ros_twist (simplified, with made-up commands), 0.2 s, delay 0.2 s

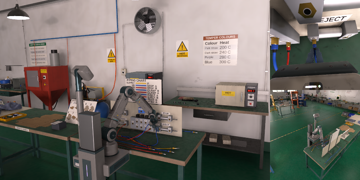R 615 -182 883, 50 0 -87, 0 -100 0, 8. Base. Camera -1316 -1062 1625, 85 50 -16, 50 -87 -3

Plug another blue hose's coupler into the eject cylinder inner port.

twist: {linear: {x: -0.004, y: -0.001, z: 0.001}, angular: {x: 0.00, y: 0.00, z: 0.00}}
gripper: {position: 0.006}
cmd_vel: {linear: {x: 0.000, y: 0.000}, angular: {z: 0.00}}
